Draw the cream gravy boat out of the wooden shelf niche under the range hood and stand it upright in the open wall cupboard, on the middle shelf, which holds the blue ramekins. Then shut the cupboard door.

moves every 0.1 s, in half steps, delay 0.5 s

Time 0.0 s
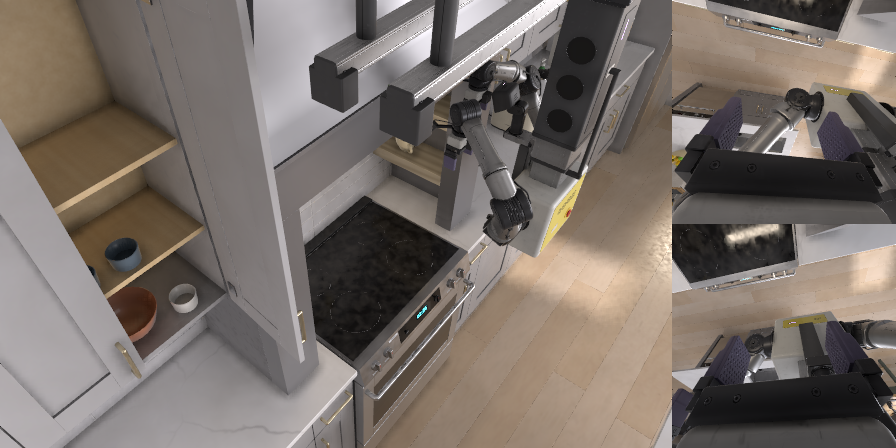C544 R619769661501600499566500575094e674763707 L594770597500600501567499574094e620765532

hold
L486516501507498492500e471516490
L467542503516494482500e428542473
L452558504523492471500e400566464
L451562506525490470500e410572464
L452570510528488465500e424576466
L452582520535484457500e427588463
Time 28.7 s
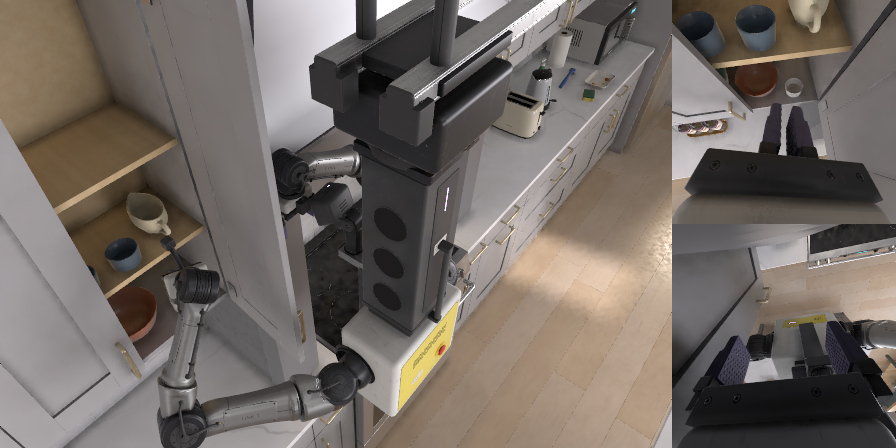C544 R468733492501600499565500576094e522727538 L396741456445554563581518555006e404780381

L531514394503484520500
L532512393503482520500
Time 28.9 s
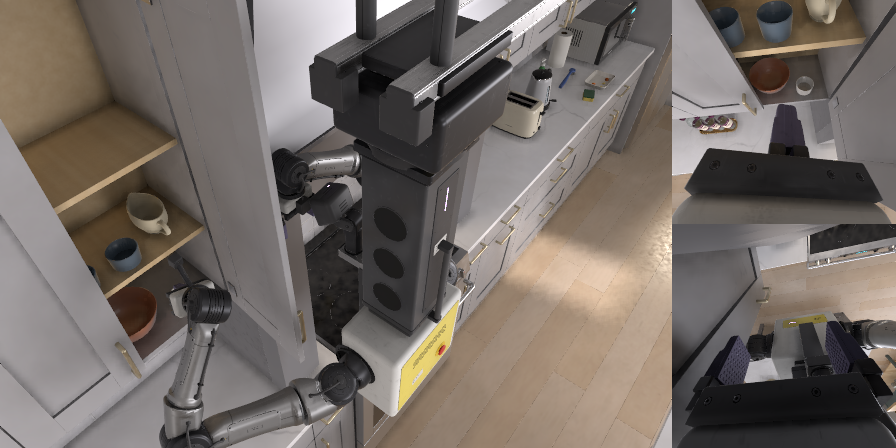C544 R468732492501600499565500576094e522727538 L400742442436548560575525561000e410785367

L532510393503482520500
L531512397503484520500
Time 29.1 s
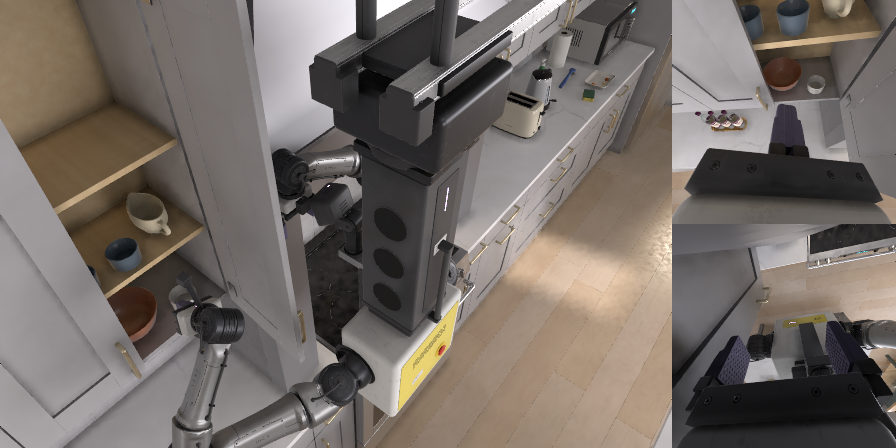C544 R468733492501600499565500576094e522727538 L404744430428541556569529567000e417790357

L526512408502486519500
L523508423502488516500
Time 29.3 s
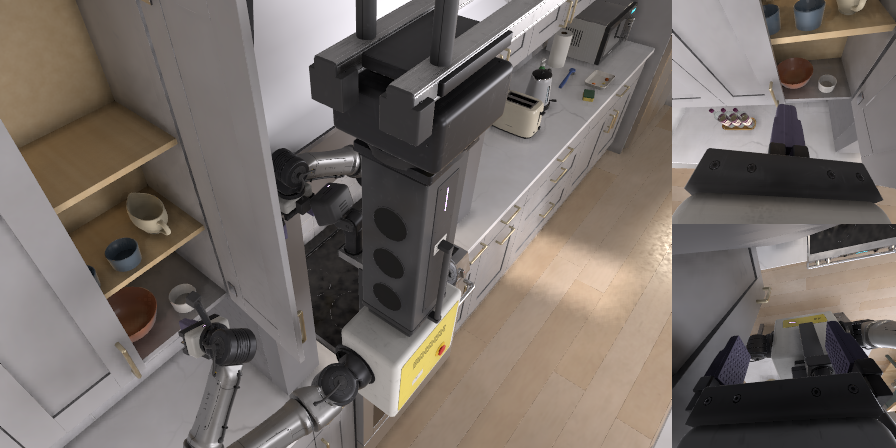C544 R468732492501600499565500576094e522727538 L406745422424537553564532570000e420792352

L515504445503492510500
L508502471501496504500
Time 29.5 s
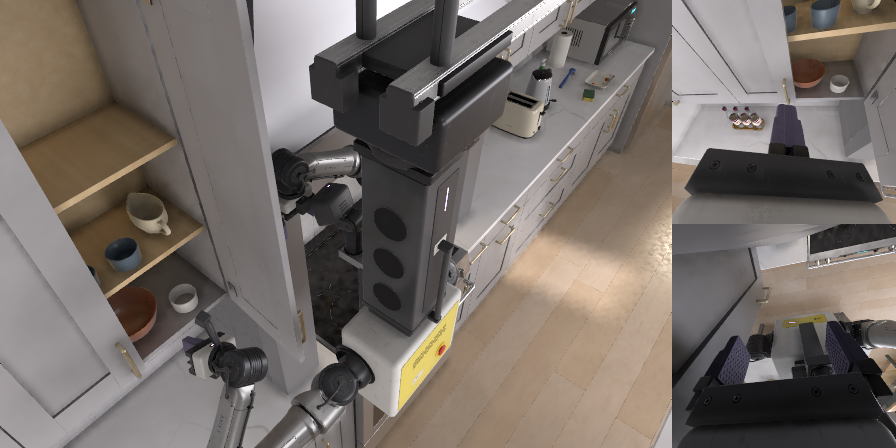C544 R468732492501600499565500576094e522727538 L411747408417528547555537575000e434801340

hold
hold
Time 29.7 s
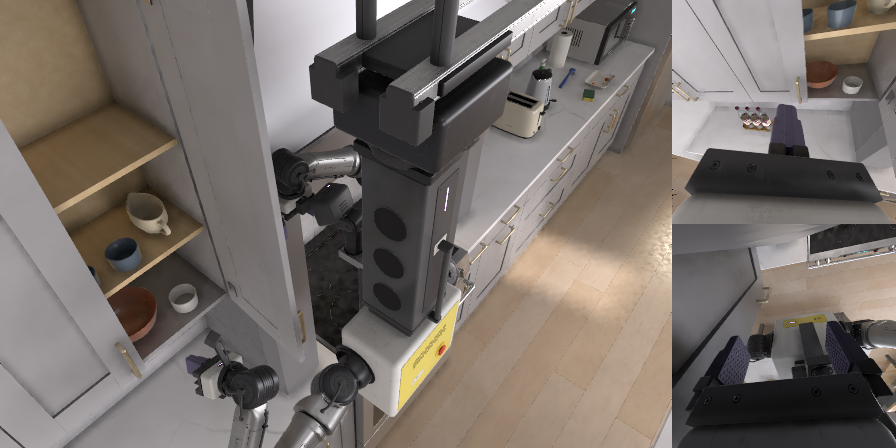C544 R468732492501600499565500576094e522727538 L414748397412521543548540578000e444807333

hold
B500497500
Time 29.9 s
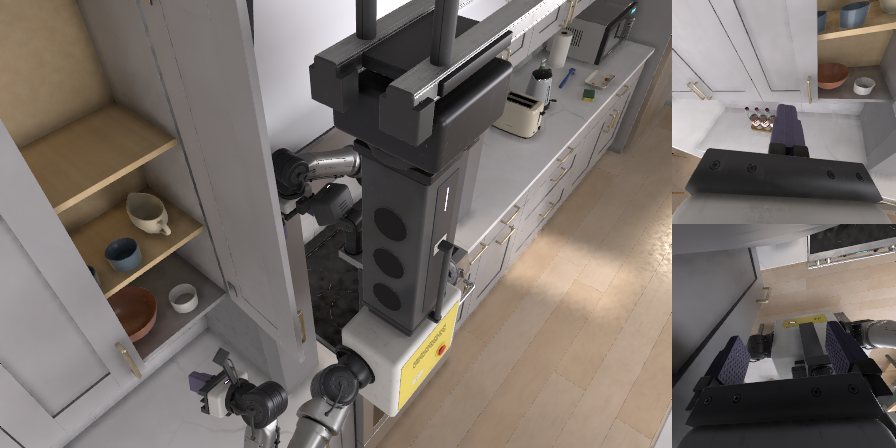C544 R468732492501600499565500576094e522727538 L416749391410517540543541580000e448810331

B499489500
B499479500
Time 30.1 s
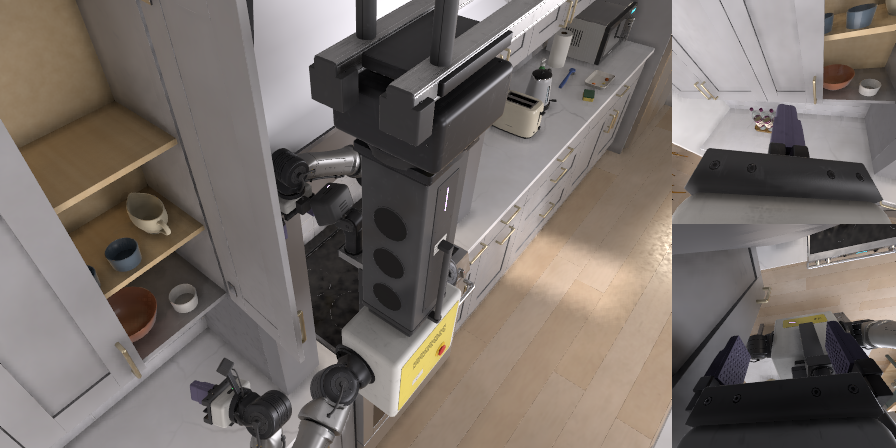C544 R468733492501600499565500576094e522727538 L417749388409515539541542581000e451812330

B500469500
B500461500
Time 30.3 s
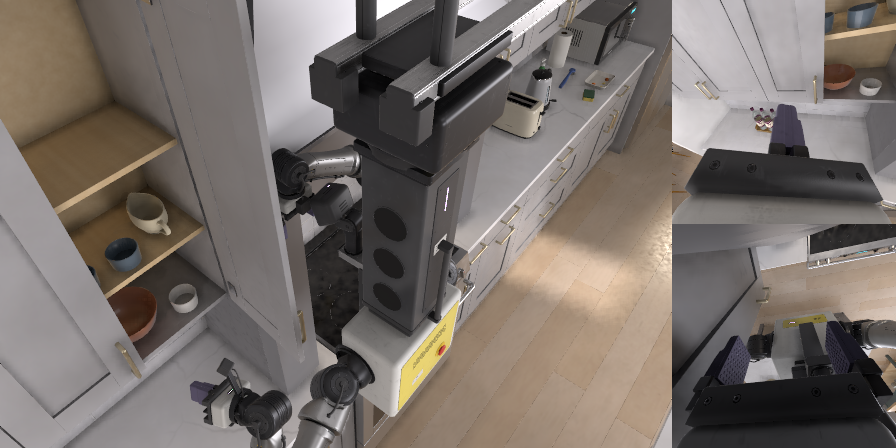C544 R468732492501600499565500576094e522727538 L417749388409515539541542581000e451812330

R500500500 B499453500
B499446500
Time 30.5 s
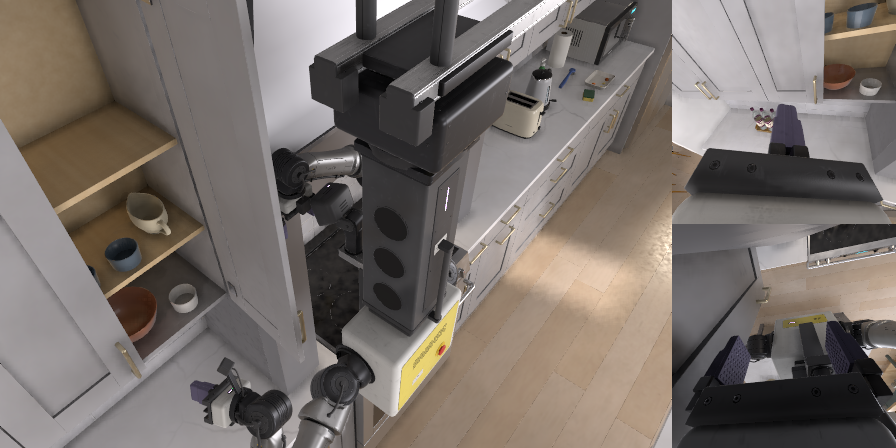C544 R469732493501600499565500576094e523727539 L418749389409515539541542581000e452812331

B499440500
B499435500
